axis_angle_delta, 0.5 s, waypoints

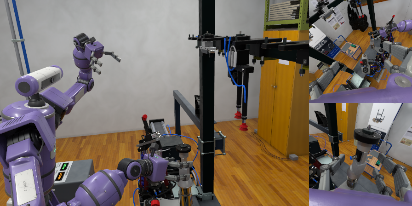R 624 -228 1171, 83 46 -32, 49 -87 0, 95. L 358 220 1554, 64 -54 -54, -72 -68 -17, 128. Camera 448 -1118 1718, 9 95 -29, 99 -12 -6

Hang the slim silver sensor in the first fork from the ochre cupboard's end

right position: 2.6 1.5 -3.3; rotation: 0.46 -0.89 0.00 7.0
left position: 0.0 0.0 0.0
